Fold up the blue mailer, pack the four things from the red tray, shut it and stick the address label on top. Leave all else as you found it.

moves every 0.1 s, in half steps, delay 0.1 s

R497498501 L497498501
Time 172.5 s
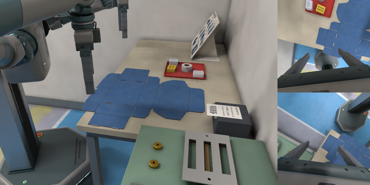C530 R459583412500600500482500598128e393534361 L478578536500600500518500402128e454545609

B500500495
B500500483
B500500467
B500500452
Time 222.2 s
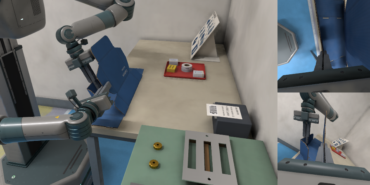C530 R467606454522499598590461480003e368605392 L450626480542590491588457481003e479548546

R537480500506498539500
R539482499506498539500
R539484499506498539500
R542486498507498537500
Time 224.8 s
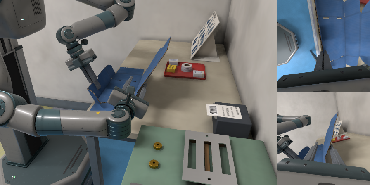C530 R497601448521500598589541481050e398593390 L450626480542590491588457481003e479548546

hold
R502496527498496495490
R503496551495492491480
R499496560491488490500
R493500549489488489500 L499500502500500500500
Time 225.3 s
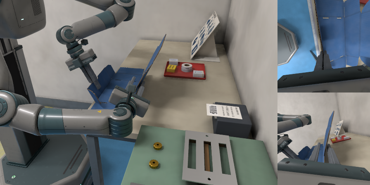C530 R497601452518501598591538483030e401593392 L450626480542590491588457482003e479548546

R481512531484488487500
R472526521479490487497
R466544514474490485507
R463558511471490486500
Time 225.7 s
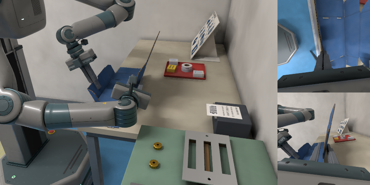C530 R494604458512510599594530486027e400592392 L450626480542590491588457482003e479548546

R468566511471492486500
R472570510468494487496
R480568511468496487500
R485564509468498487493
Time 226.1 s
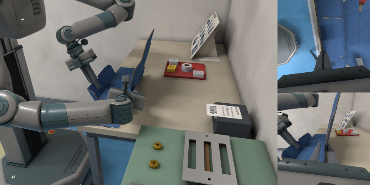C530 R489616459509526596597519486023e397592389 L450626480542590491588457482003e479548546

R491546507474500490500
R494528504480502490493
R497512503488504493500
R499506502491504494492
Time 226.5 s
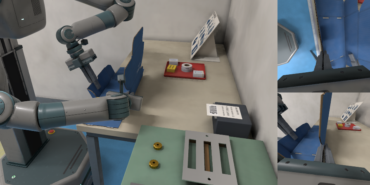C530 R488623460512539591598510483009e395592388 L450626480542590491588457481003e479548546

R504504501495504496500
R501502503495502496500
R504502501496502499500
hold
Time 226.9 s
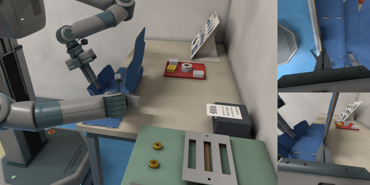C530 R488624460516541590598506480003e393592387 L450626480542590491588457481003e479548546

hold
hold
hold
L501500503501500498523
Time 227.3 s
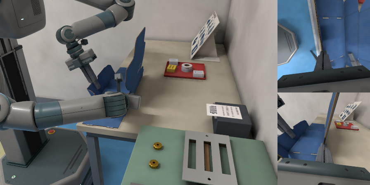C530 R489624460516541590598506480003e394592387 L450626480542590491588457481003e479548546

hold
hold
L499498502500500500500
L493486501
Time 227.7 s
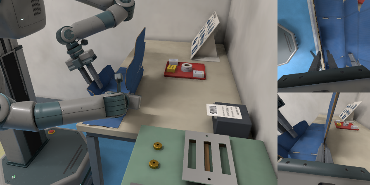C530 R489624460516541590598506480003e394592387 L450626480543590491588456481026e479548546

L485464505
L475442507e506458481
L467430508e507430466
L470436511503508503496
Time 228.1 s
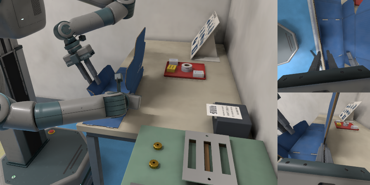C530 R489624460516541590598506480003e394592387 L447618481543590491588456481026e480542543

L478458517509520506500
L488478530513532510496
L498488542514538512500
L504490555516542513496
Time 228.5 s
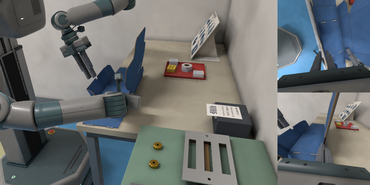C530 R489624460516541590598506480003e394592387 L444612485537592490586462465019e482533546

L508492566516542513500e524450585
L509492573516542513496
L510492577516542515500
L510492577516542515500
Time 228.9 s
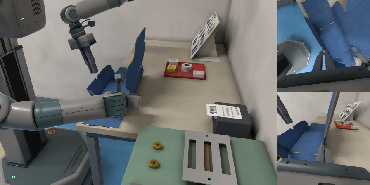C530 R489624460516541590598506480003e394592387 L446611497527596491576473440011e486525561

L510494575516542515500
L508496570514542512497e501458582
L508498561511542509504
L506500559510544508500
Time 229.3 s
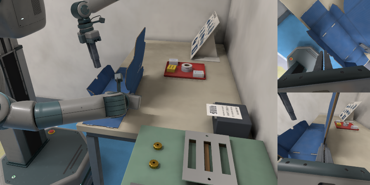C530 R489624460516541590598506480003e394592387 L448611509517598494559484421005e486517576

L508504555509546506500
L509506553509546506495
L509506551509546506500e490472556
L508510551509544506500
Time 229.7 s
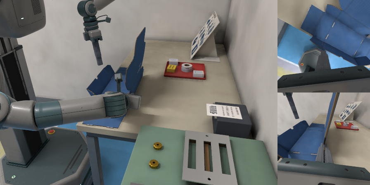C530 R489624460516541590598506480003e394592387 L449612519512599494535490407000e485513587

L507512548507544505500
L506516543506546507500e490480541
L508518540506546507500
L507524535507542505500
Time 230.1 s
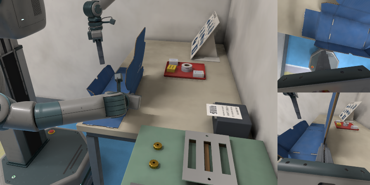C530 R489624460516541590598506480003e394592387 L451614526507600496508495400000e483509595

L503534529506534502500e496516520
L503552525504522501500e495558528
L504578521
L504578517
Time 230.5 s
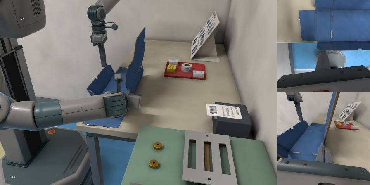C530 R489624460516541590598506480003e394592387 L452623531505600497492498400000e482517600

L502554512
R499502502
hold
hold
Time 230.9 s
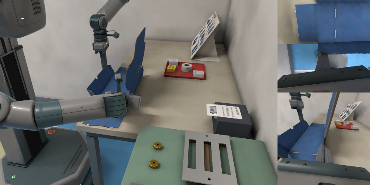C530 R489624460516541590598506480003e394592387 L452630532505600497492498400000e482523601

hold
hold
L500498500
L501498498
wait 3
L517492500494504498500
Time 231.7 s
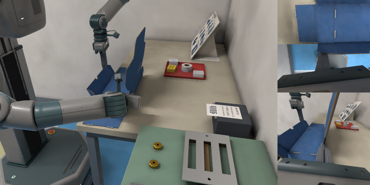C530 R489624460516541590598506480003e394592387 L452630532505600497492498400000e482523601

L537484500489506496500e484496550
L550480499485508494500e476504570
L552480495483506493500
L550480488482506497500
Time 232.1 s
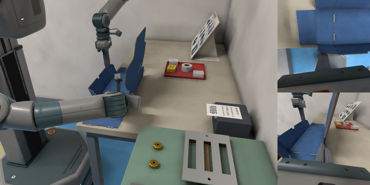C530 R489624460517541590598506479003e393593387 L458627531507599491488492401000e478523610

L549482481480504501500
L545484473479504504500
L539486466479502509500
L532486459487502512500
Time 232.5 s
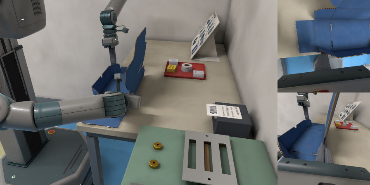C530 R489624460517541590598506479003e393593387 L467625528505598479486480403000e476521617

L522488455497502514500
L513486451503502514500
L503486450510500513500
L493486452516500509500
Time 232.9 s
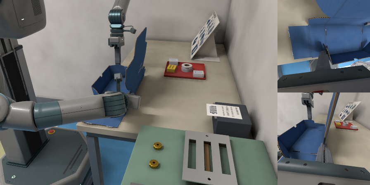C530 R489624460517541590598506479003e393593387 L471623520497597477486477404000e479518609

L486488455522500505500e532476394
L478492459522500500500
L474498464519500497500
L480500475
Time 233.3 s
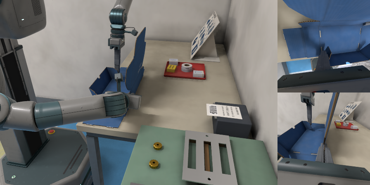C530 R489624460516541590598506480003e394593387 L469621512494599489487488402000e484514592

hold
L496498499501500498500
hold
hold
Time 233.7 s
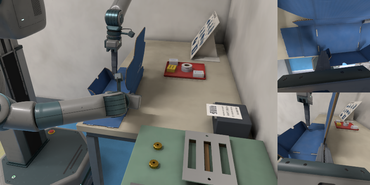C530 R489624460516541590598506480003e394593387 L467621510495600492487492401000e485514588

L497500501
hold
L500500504497502501500
L510500513490504503500
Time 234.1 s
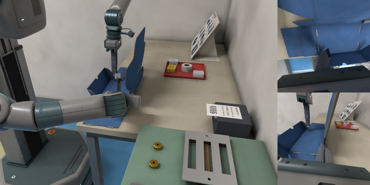C530 R489624460516542589598506480003e394593387 L467621510496600492487492401000e485514589

L521500523483506504500
L524502538477508504500
L524504547471510503500
L526508554468510504500
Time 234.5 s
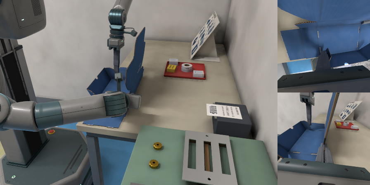C530 R489624460516542589598506480003e394593387 L470622514493598482483481403000e481517604

L531508556465508507500e450524624
Re503502510 L547506554464504509500
L562502549463500511500
L574500545461500510500
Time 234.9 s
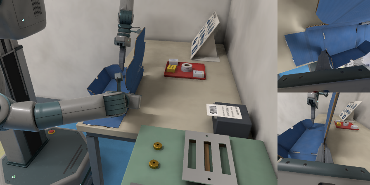C530 R489624460516542589598506479003e394593387 L477623524487592463480461410000e472521624

L580504543461500510500
L583504544464500509500
L584504543466500510500
L585502536467500508500
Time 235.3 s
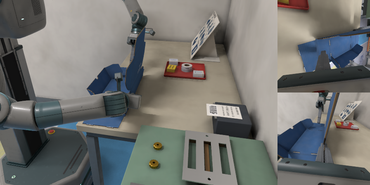C530 R489624460516542589598506480003e394593388 L491624531481580443484441421000e463532635

L582502522471500508500e489578491
L583504493479500504500e506578464
L573504463488500504500e521572442
L549506442
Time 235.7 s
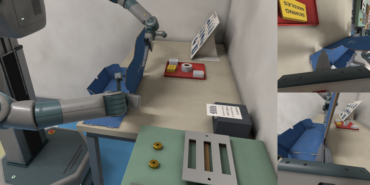C530 R489624460516542589598506479003e394593388 L506625534477569431487428432000e463545631

L517504436
L486502434
L469500442
L473498461
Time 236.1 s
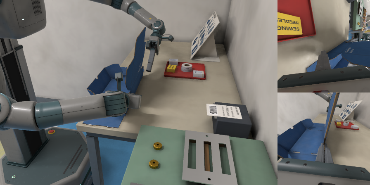C530 R489624460516542589598506480003e394593387 L509626523477568430488427433000e466549624

hold
hold
hold
L485498505499496491500
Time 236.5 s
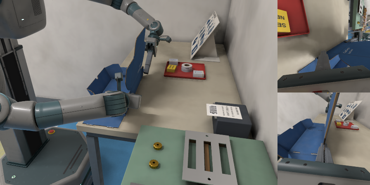C530 R489624460516542589598506480003e394593387 L507626520477568430487427433000e467549624

L470498510498492484500
L459496511498490478500
L457496511499490476500
L455496504506490474500
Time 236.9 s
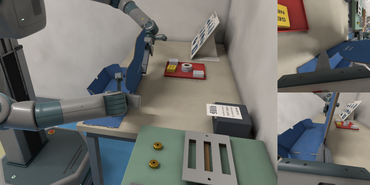C530 R489624460516542589598506480003e394593388 L502626521487569429483428432000e462546633

L455496499512490475500
L454494490516492476500
L457494485520494478500e522450487
L460494477522494483500
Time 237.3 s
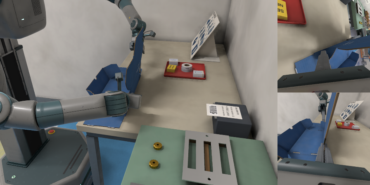C530 R489624460515542590598506481003e394593388 L495625521502575434477436426000e462538636

L466496471523494486500
L472496467525494486500
L478496463527494487500
L483496461529494488500
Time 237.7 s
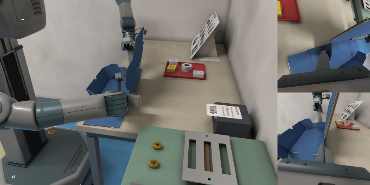C530 R489624460515542590598506481003e394593388 L489625516512584446475450417000e467537629

L487498458528494490500
L492498456526496489500e547496409
L496498455522496489500
L500498468514498493500
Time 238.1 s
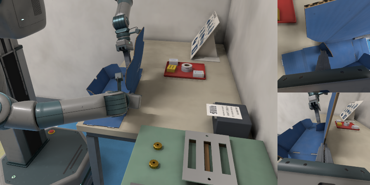C530 R489624460515542589598506480003e394592388 L487625509519590461475466409000e475537614

hold
hold
hold
hold
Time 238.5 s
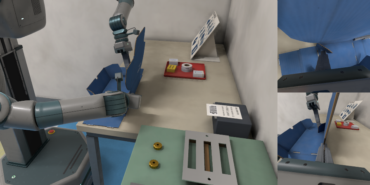C530 R489624460516542589598506480003e394592388 L487625506522591466475471408000e477537610

hold
L497498512495502502500
L494500526490502504500
L497500535486502507500
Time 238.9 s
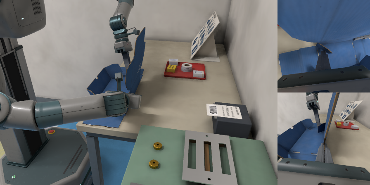C530 R489624460516542589598506479003e394592388 L487625508520591463474469409000e475537613

L501498539484504508500
L507498542483504510500
L510496549480504511500
L511488565480504513500
